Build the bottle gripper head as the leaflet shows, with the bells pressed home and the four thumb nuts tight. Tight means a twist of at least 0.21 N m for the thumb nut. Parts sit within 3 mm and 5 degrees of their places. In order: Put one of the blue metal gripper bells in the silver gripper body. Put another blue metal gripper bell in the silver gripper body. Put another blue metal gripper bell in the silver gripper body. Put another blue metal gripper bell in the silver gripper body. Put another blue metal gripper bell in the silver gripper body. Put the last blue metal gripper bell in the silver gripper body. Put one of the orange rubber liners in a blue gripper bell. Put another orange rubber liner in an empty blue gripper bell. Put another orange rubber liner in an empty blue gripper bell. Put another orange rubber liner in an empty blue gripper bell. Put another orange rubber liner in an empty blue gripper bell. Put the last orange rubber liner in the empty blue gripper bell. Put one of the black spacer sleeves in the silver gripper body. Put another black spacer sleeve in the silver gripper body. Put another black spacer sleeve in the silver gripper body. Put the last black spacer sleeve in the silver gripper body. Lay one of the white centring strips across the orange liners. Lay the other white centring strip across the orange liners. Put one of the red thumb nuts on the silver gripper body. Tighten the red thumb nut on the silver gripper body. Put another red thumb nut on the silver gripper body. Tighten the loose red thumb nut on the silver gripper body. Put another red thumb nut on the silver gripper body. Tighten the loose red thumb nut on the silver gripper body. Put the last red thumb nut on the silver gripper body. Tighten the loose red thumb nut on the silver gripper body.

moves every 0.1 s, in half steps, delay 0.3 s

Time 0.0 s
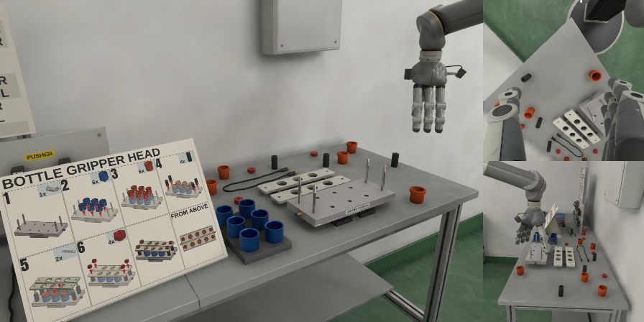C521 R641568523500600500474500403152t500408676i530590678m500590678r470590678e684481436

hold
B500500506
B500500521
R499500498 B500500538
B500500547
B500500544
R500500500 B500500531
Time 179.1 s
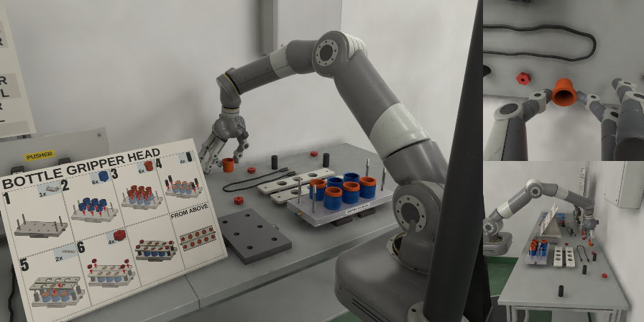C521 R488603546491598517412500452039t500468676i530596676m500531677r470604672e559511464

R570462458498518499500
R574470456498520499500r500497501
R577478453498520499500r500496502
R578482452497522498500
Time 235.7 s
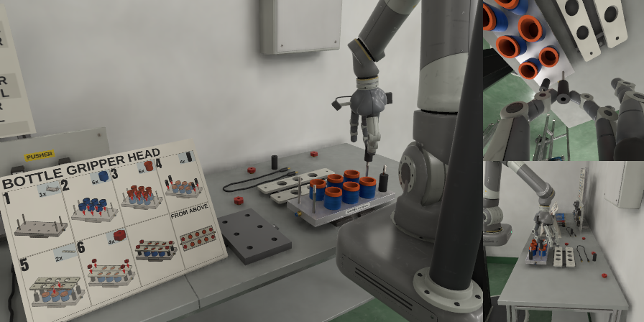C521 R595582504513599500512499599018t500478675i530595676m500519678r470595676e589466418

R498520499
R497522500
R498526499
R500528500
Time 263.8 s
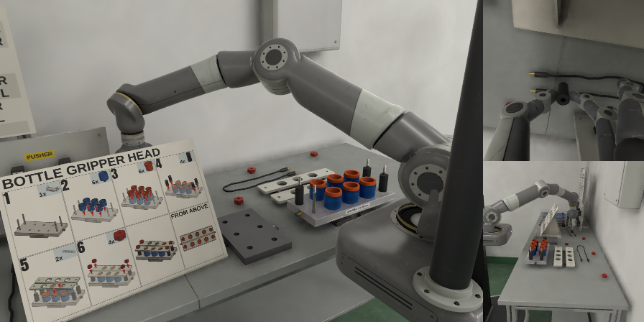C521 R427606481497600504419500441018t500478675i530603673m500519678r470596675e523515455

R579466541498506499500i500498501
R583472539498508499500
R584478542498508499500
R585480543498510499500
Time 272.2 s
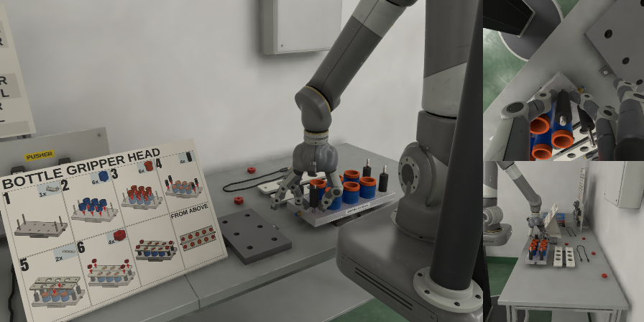C521 R545606461502600505406500534018t500478676i530596676m500519678r470595676e583464404

Rt500498500m500501500
Rt500497500m500503500
Rt500496500m500503500
Rt500493500i500508496m500507500r500509496
Rt500495500i500515491r500519490
Ri500516490r500520488
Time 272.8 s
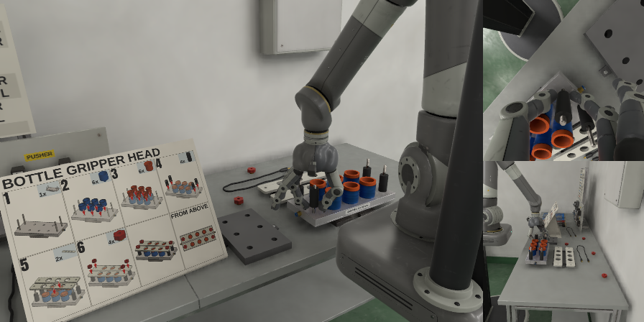C521 R545606461502600505406500534023t500475676i530597675m500522678r470595676e583464404

Ri500515490r500516489
Rt500499500i500511492r500512491
Ri500509493r500509493
Ri500507495
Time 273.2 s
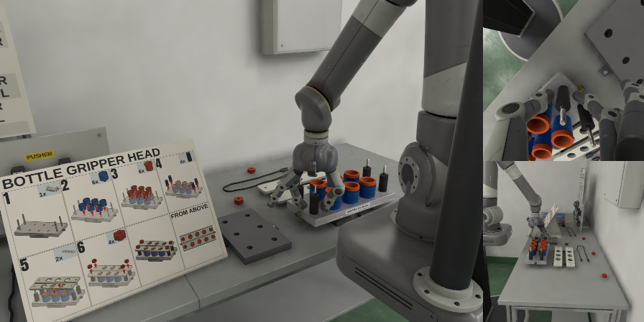C521 R545606461502600505406500534035t500470676i530612666m500528678r470613666e583464404

Rr500502498
hold
Rr500501499
R500498500
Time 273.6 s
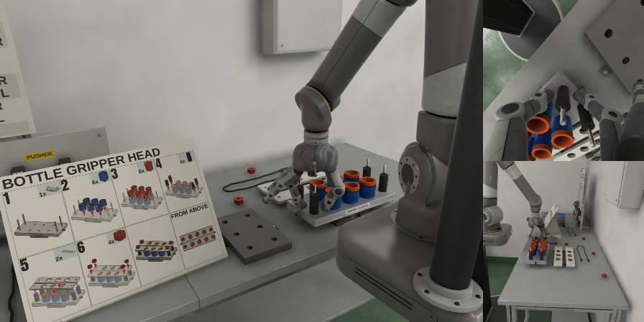C521 R545606461502600505406500534035t500469676i530625657m500528678r470624658e583464404

R502494501
R502486501
R501478498
R500472500
R500466500
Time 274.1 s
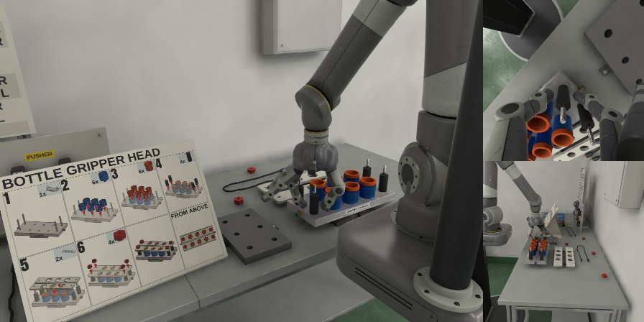C521 R545604461502600505406500534035t500469676i530625657m500528678r470625657e584464402

R499460502
R500454500
R500452503498502499500
R503452510497504500500
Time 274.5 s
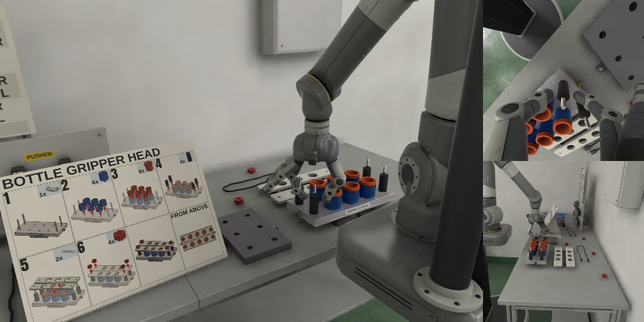C521 R545597461502600505406500534035t500469676i530625657m500528678r470625657e585464394

R504456521496508502500
R504462531493514502500
R501472534493516502500
R499482527494512501500
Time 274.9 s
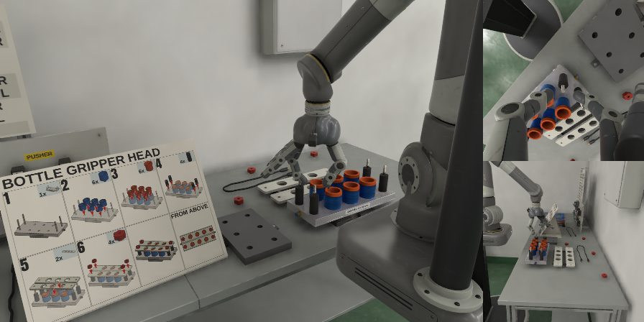C521 R545586463501600504407499537036t500469676i530625657m500528678r470625657e586465387

R499490514497506500500
R499496504500502500500
hold
hold
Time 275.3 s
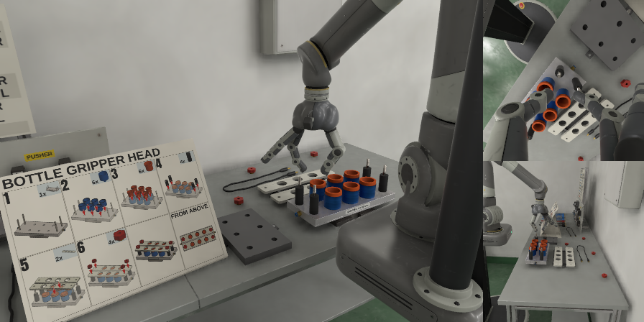C521 R545582469500600500411500545036t500469676i530625657m500528678r470625657e585464392

Rt500497501i500498501m500503501r500498501
Rt500482505i500491507m500518504r500490507
Rt500460506i500479515m500534505r500479515
Rt500447500i500472517m500551500r500474517
Rt500454495i500475514m500545495r500476514
Rt500470493
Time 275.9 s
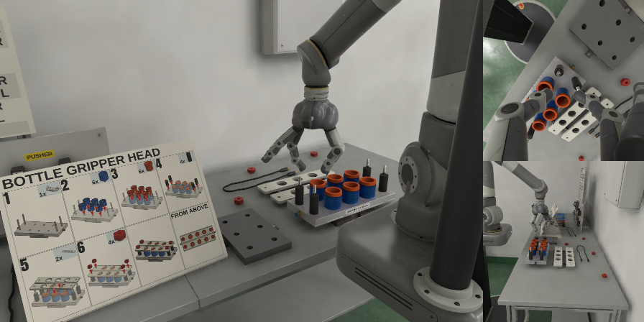C521 R545582469500600500411500545055t500460679i530619661m500539681r470618661e585464392

Rt500486495
hold
Rt500498499m500501500
R498500506500502500500t500507499i500491500m500491500r500491500
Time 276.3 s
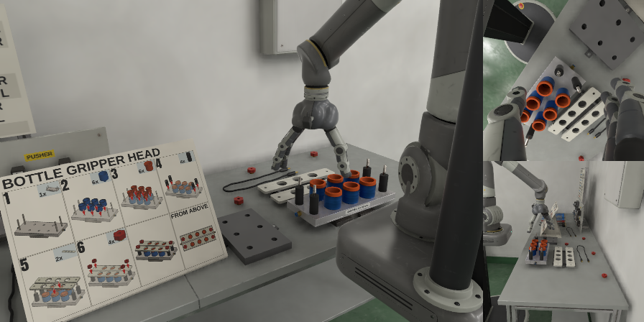C521 R545582469500600500411500545152t500410677i530592678m500588679r470592677e585464392

R498500516500504500500t500512500i500488500m500488500r500487500
R498500532500510500500t500511500i500489500m500489500r500489500
R500502548500516500500t500509499i500489499m500489499r500489499
R499502567500520500500t500507500i500489500m500489500r500489500
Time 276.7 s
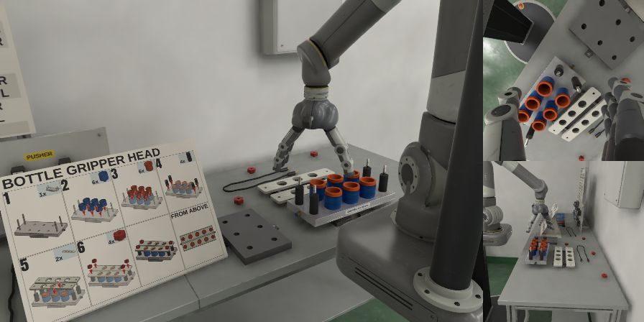C521 R545582470500600500411500546149t500412676i530585679m500584679r470585679e585464394

R496502583500522500500t500507500i500489500m500489500r500489500
R496506590500524500500t500507500i500488500m500488500r500488500
R499512590502526501500t500507500i500489500m500488500r500488500
R500520588503526500500t500508500i500489500m500488500r500488500
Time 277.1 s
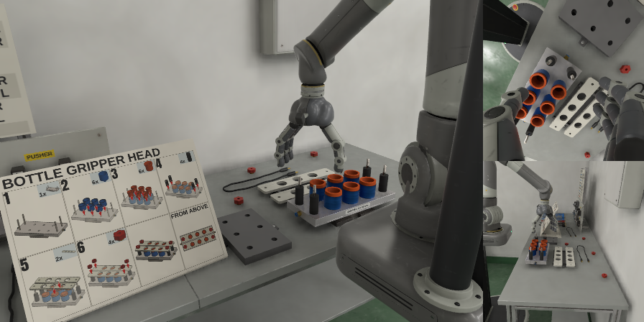C521 R545582482500600499418500557123t500424676i530570678m500570678r470570678e585464409

R500530588503526500500t500509499i500488500m500488500r500488500
R499538590502526501500t500510499i500488500m500488500r500488500
R500542588502526501500t500510500i500488500m500488500r500488500e503532588
R501542584503524500500t500511500i500488500m500488500r500488500
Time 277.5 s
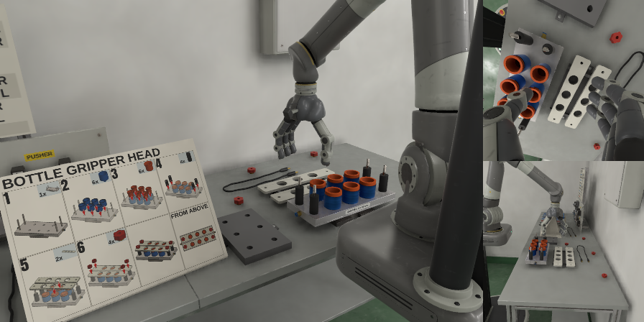C521 R544585502500600499430501572100t500432676i530556678m500555678r470556678e584468429

R500544581503522500500t500511500i500488500m500488500r500488500
R498546572503520500500t500510500i500488500m500488500r500488500
R499546560502514501500t500512500i500488500m500488500r500488500
R500546546503508502500t500512500i500487500m500488500r500488500
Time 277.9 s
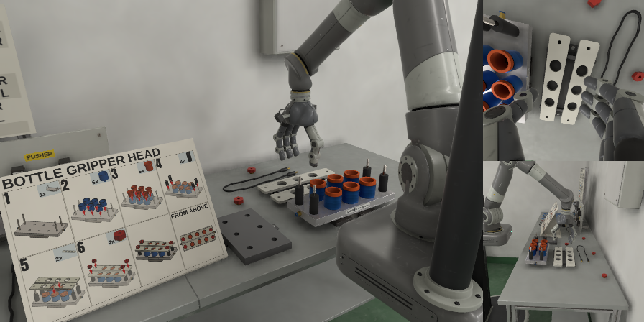C521 R544595521500600499446501584074t500443676i530542678m500541678r470541678e583477448

R498544532504504501500t500512500i500487500m500488500r500488500
R495538519503502500500t500512500i500494500m500495500r500494500
R496530512t500512500i500494500m500494500r500494500
R501522506t500512500r500496500
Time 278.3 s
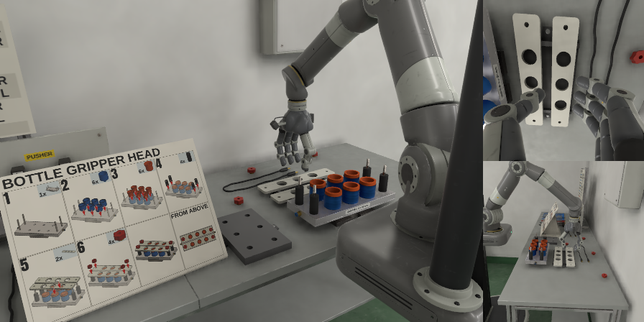C521 R544605533500600499454501589047t500456676i530527678m500526678r470527678e582484459

R502512501t500513500
Rt500502500
Rt500503499i500497499m500497499r500497499
R500500500t500504500i500499500m500499500r500499500
